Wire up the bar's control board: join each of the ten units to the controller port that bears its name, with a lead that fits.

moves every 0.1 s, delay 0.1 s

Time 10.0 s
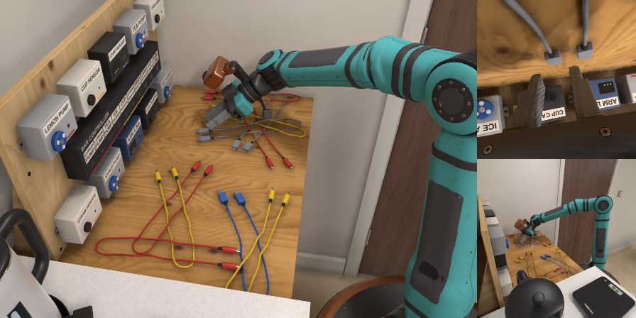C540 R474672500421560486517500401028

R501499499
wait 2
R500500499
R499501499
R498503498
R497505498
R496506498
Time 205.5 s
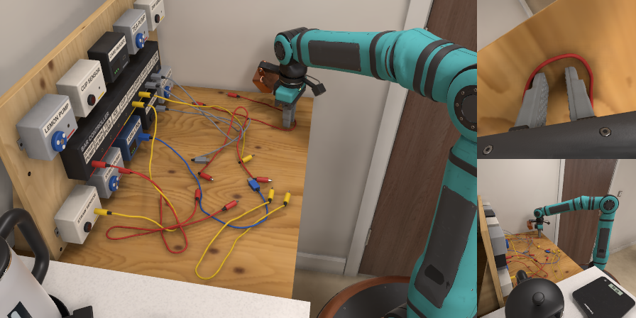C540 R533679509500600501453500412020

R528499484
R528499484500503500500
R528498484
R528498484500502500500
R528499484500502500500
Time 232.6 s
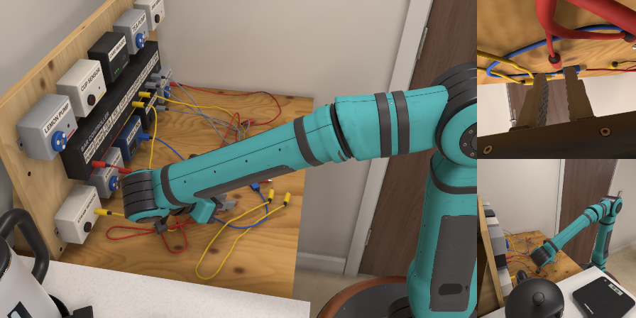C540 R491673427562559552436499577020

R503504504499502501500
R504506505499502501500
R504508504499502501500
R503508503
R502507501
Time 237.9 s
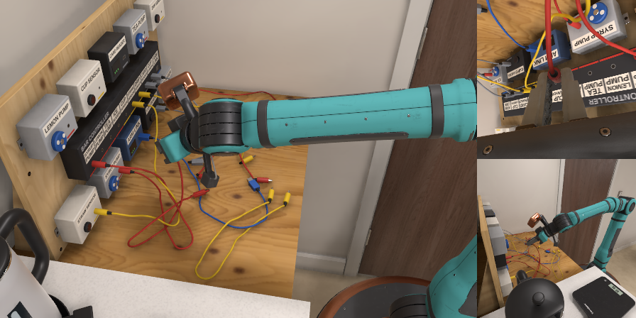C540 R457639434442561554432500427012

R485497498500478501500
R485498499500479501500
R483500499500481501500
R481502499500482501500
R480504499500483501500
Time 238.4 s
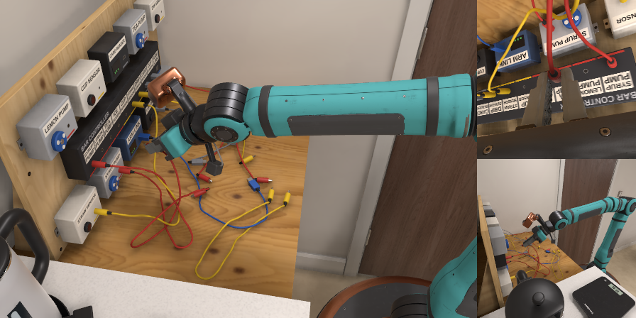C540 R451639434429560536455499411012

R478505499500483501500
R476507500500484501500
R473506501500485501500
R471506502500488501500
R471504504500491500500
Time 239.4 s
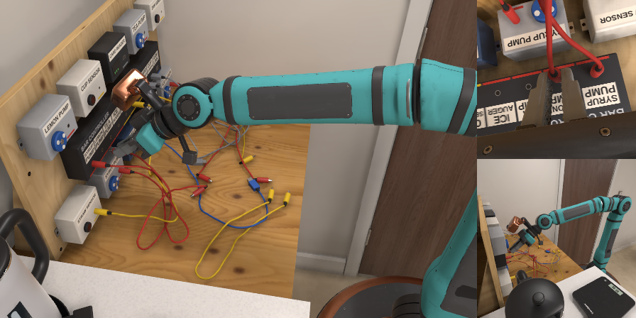C540 R433643435421560515480499402012

hold
R501499499
hold
hold
hold
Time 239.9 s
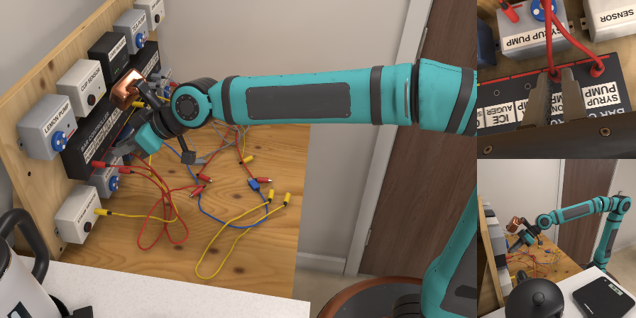C540 R432643435421560515480499402012

hold
hold
hold
hold
hold
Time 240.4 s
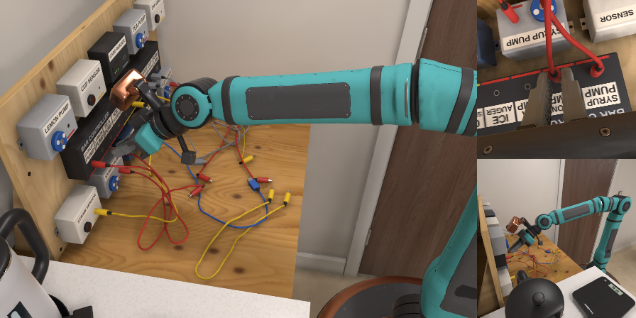C540 R432643435421560515480499402012

hold
hold
hold
hold
hold
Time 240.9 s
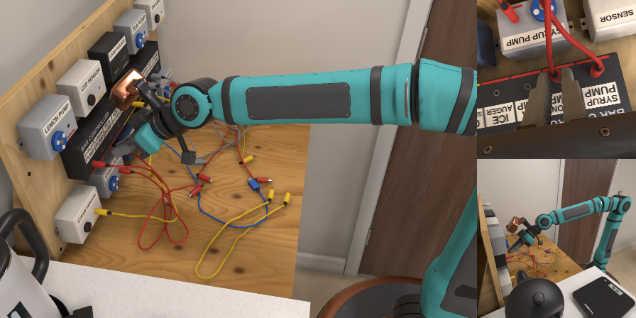C540 R432643435421560515480499402012

R500498500
R499498500
R497498500
R496499500
R495499500501499500500
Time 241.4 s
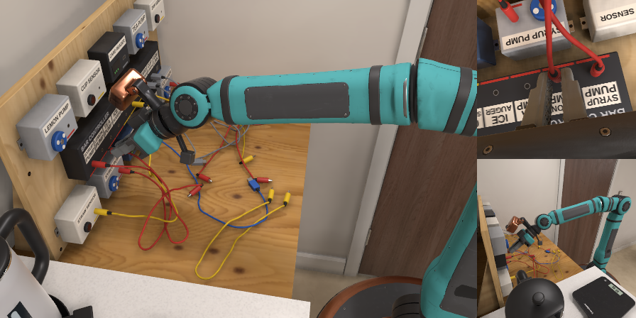C540 R432643435421560515480499402012

R495499500
R496498500
hold
R499498500
hold
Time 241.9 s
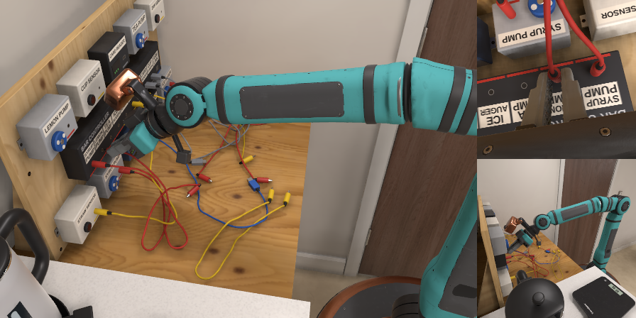C540 R430643435421560515481500402012

hold
hold
hold
hold
hold
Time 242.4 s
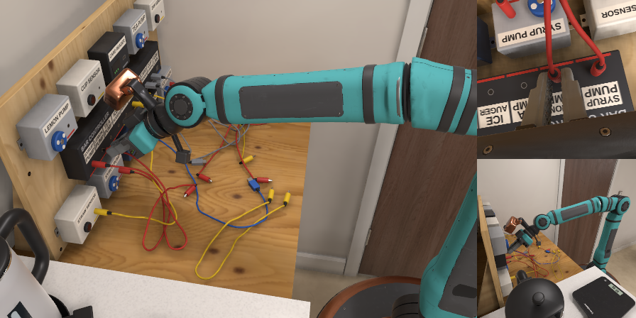C540 R429643435421560515481500402012

hold
hold
hold
R500499499
R499499500
R498499500
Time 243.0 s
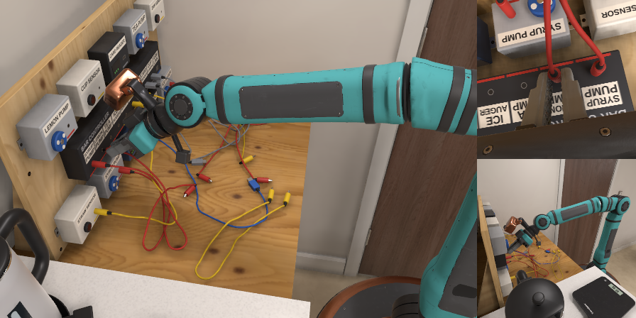C540 R429643435421560515481500402012

R498498500
R497499500
R497499500
R497499500
hold
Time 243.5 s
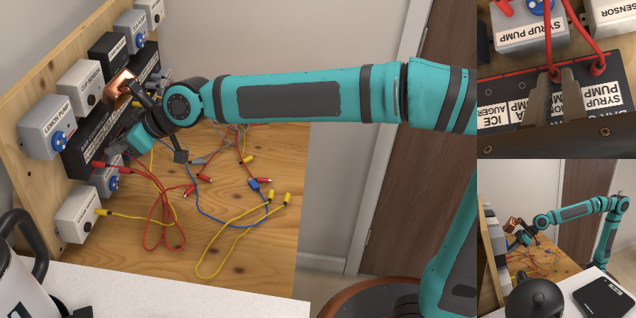C540 R428643435421560515481500402012

R498499500
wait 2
R498499501
R497499501
R496499501
R495499501
R494499501
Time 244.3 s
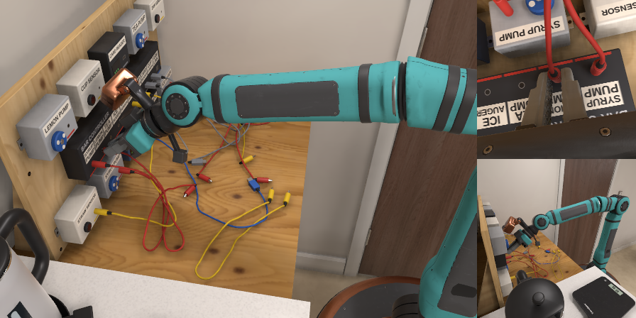C540 R428643436422560515481500402012

R493499501
R494499501
R495499501
R495499501
R494499501
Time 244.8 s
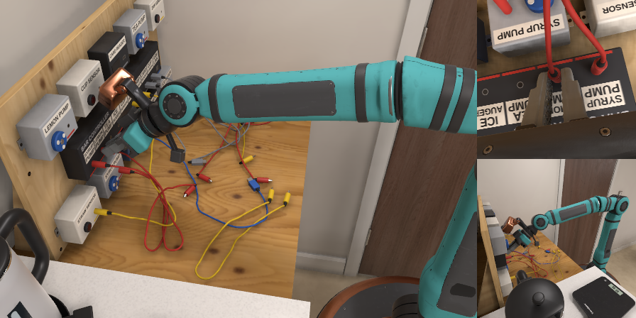C540 R427643436422561515481500402012

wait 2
R495499501
R496499501
R497499500
R499499500
R500499500
R501499500
R502499500
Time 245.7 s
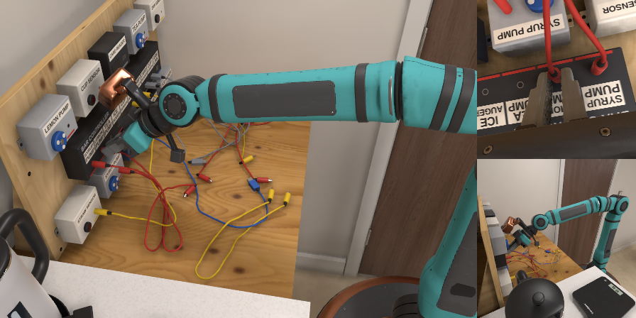C540 R427643436422560515481500402012

R502499499
hold
hold
R502499499500500500514
R502499499500500500508
hold
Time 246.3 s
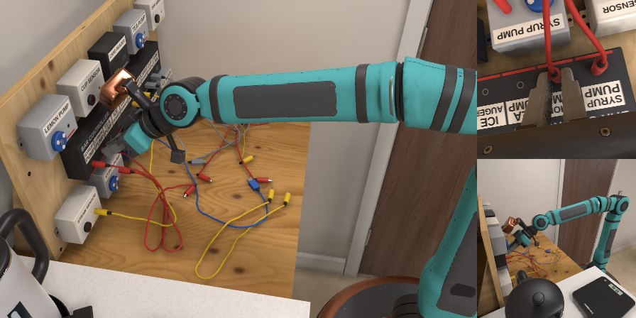C540 R427643436421560515481500402013

hold
hold
R503497499
R505495499
R508492498
R511490497
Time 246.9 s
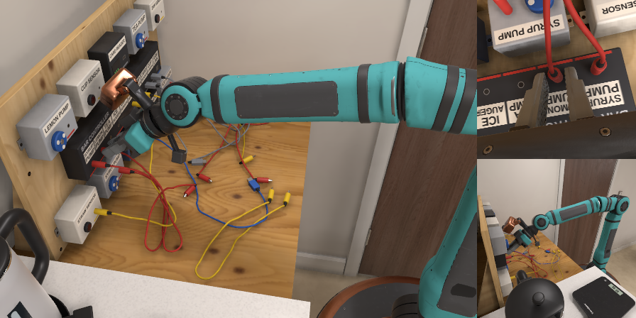C540 R428642436421560515481500402020

R514488497
R515488496
R514489497
R512490497
R510491498
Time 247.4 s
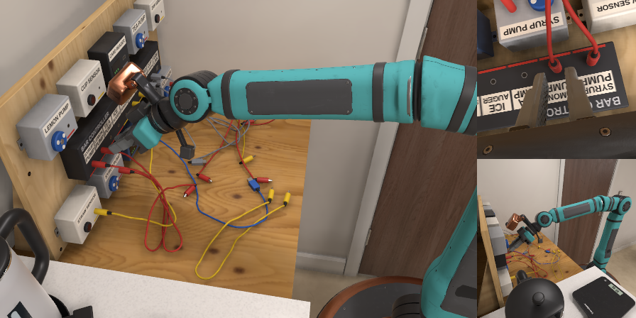C540 R432639435421560515481500402020

R508493498
R506495499
hold
hold
hold
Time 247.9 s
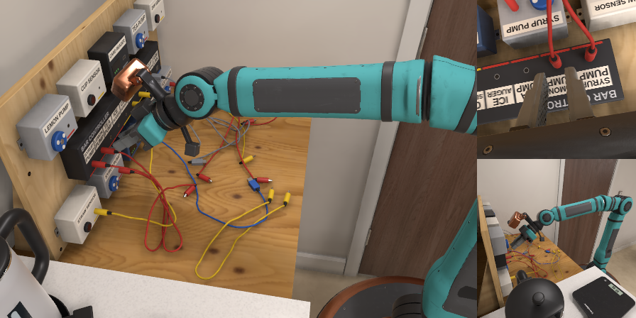C540 R435637434421560515481500402020

R505498500500502499500
R510498501499504497500
R517497502498507494500
R524497503498510492500
R530496504497513489500
R535496505497515488500
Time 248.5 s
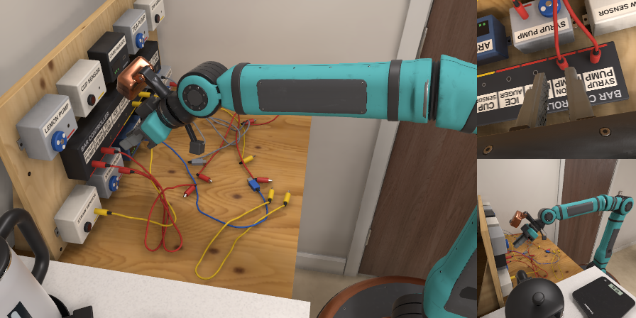C540 R439637435426565519474499403020

R536497506496517487500
R534499506495518487500
R528501506495520489500
R522502506495521490500
R517504505495521491500
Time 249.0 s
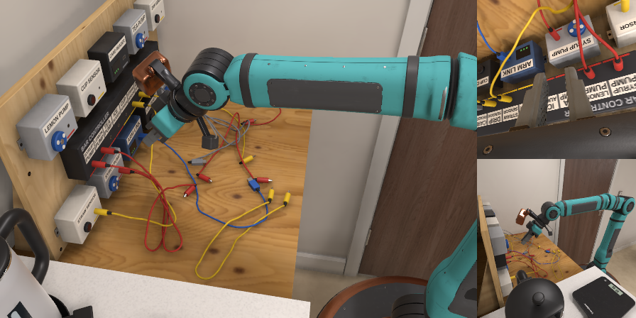C540 R452636437443577530453499412020

R513505504495521492500
R511506504495522492500
R510506504495522493500
R510506503494522493500
R510506502493521494500
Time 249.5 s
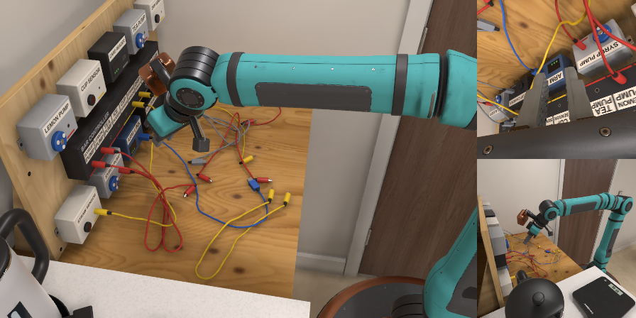C540 R456639439461584538430499429020

R511505502493521494500
R511506502493521495500
R510507502493521495500
R510506501493522495500
R510506501492522496500
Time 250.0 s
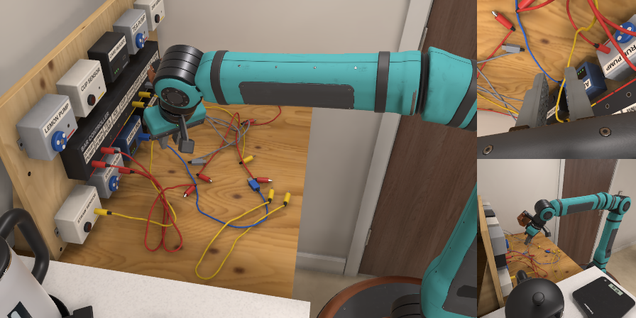C540 R460642439478590538413499451020

R510506501492522496500
R510506501491521497500
R510505500491521497500
R509506500491521498500
R509506500492521498500
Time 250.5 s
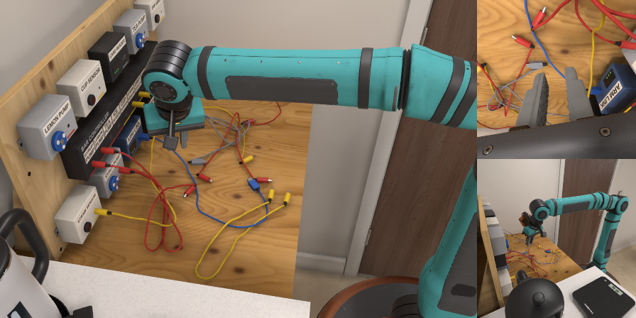C540 R463644440492594532402499478020

R509507500491521499500
R509506500491521499500
R509505500491521500500
R508505499491521500500
R508505499491521501500
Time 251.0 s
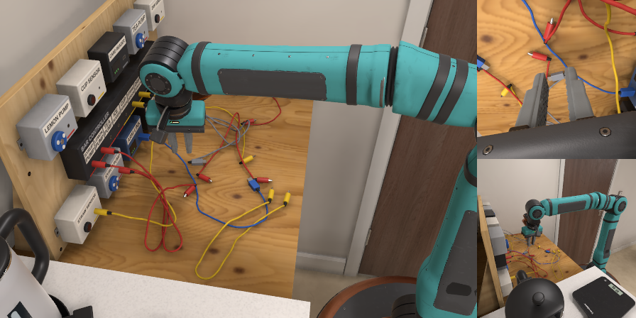C540 R466647440500598521400499506020

R507506499491521501500
R506508499492522502500
R504512498492522502500
R501518498493522502500
R498523498493521503500
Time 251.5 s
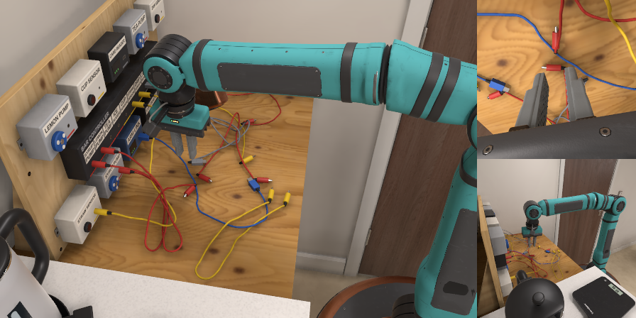C540 R468651440503599510406499534020

R496528498494520503500
R495530499494519503500
R495532499495516503500
R496532499497512502500
R498529499
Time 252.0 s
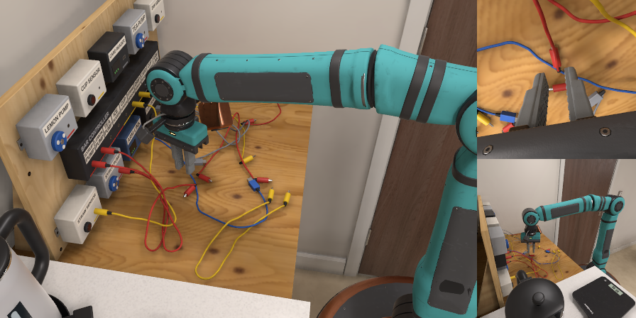C540 R466662439500600501418500557020

R500523499
R501515499
hold
hold
hold
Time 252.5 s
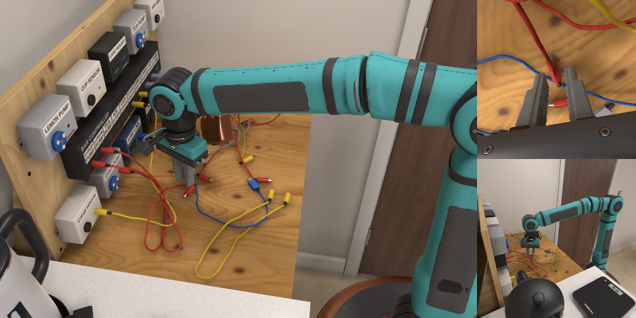C540 R466670439500600501420500560020

hold
R501500499
R501503499
R501506499
R501509499
R501510499
R501510499
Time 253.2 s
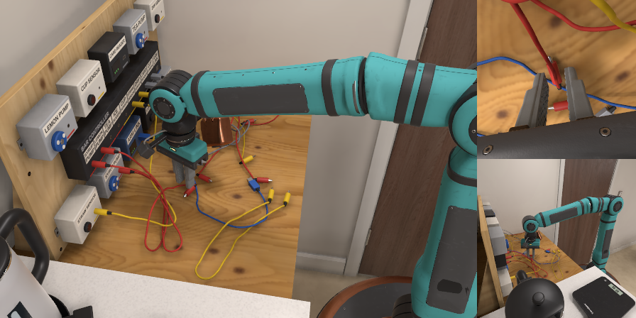C540 R466672439500600501420500560020

R500508500
R500505500
R501503499
R501501499
hold
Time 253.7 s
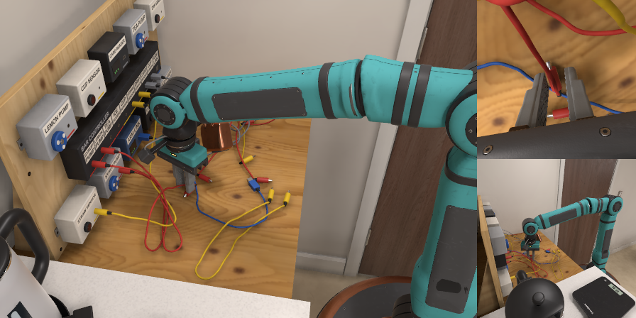C540 R465675439500600501420500560020

hold
R501499499500500500480
hold
hold
hold
R501498500
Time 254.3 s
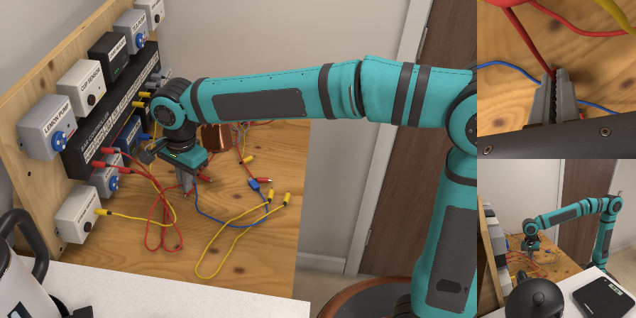C540 R465675439500600501420500560003

hold
hold
hold
hold
R502496499
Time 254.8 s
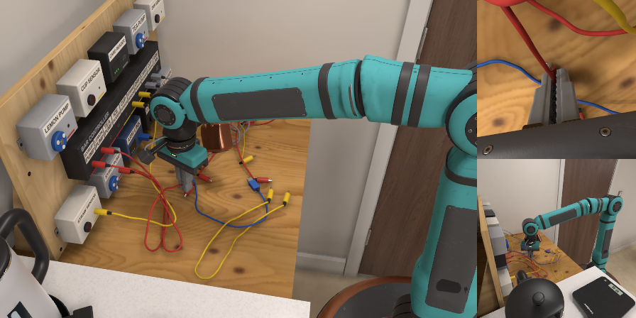C540 R465675439500600501420500560003

R502493499500501500500
R503489498
R504484498
R505480498500502501500
R506476498
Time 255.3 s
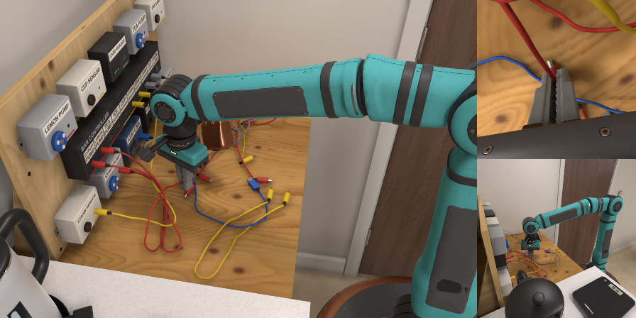C540 R466673439500600501421500561003

R509476497500504500500
R513478496500505500500
R518485495500508500500
R522490494500509500500
R525495494500510500500
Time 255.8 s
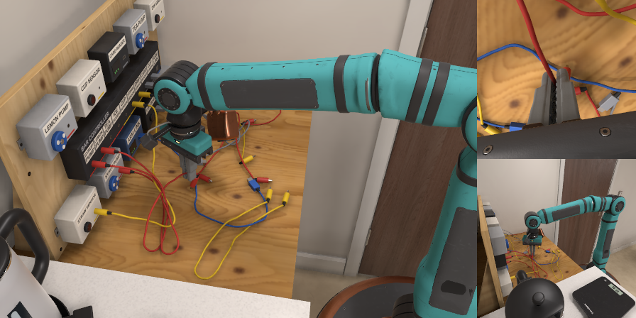C540 R469665438500600501424499565003

R526498494500510500500
R527499494500511500500
R527500494500511500500
R526500494500510500500
R524499495500509500500
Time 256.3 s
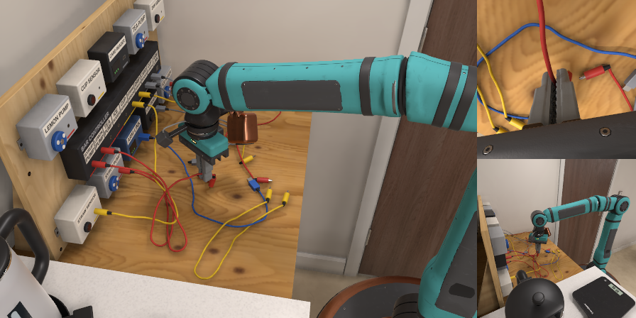C540 R479664436500600501434499575003

R522499495500508500500
R518499496500507500500
R515499497500506499500
R511499497
R507499498500503500500
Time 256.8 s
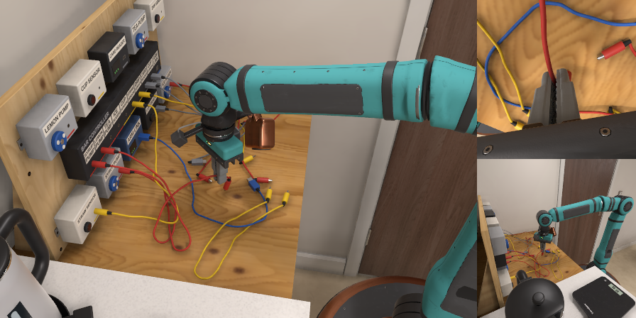C540 R486665434500600501442499582003

hold
hold
hold
hold
hold
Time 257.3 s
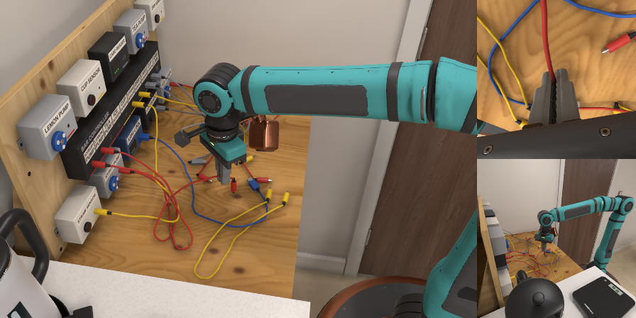C540 R488665434500600501444499583003

hold
R501501499
R500503499
R499507498
R498509496
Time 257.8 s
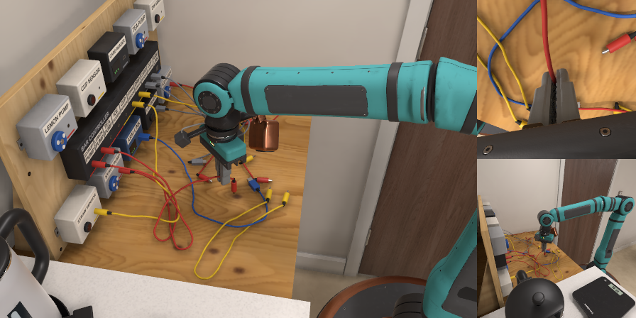C540 R488665434500600501444499583003

R495510493
R492510490
R490510488
R489510487
R490511487
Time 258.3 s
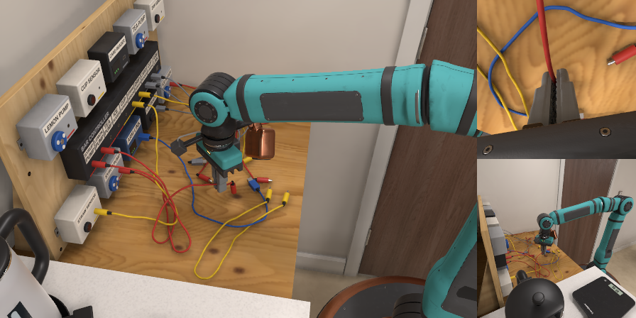C540 R485669431500600501444499583003

R490511488
R491512489
R492511490
R494510491
R495509492
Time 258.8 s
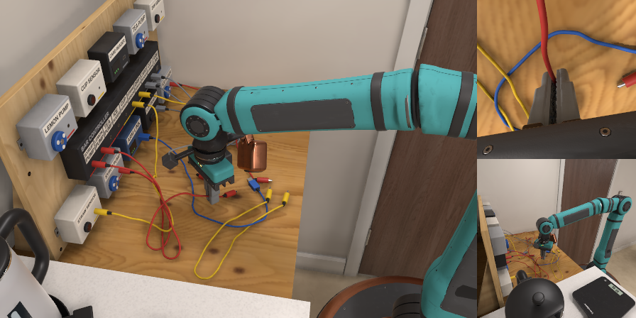C540 R481674427500600501444499583003

R496507494
R497505495
hold
R500501498
hold
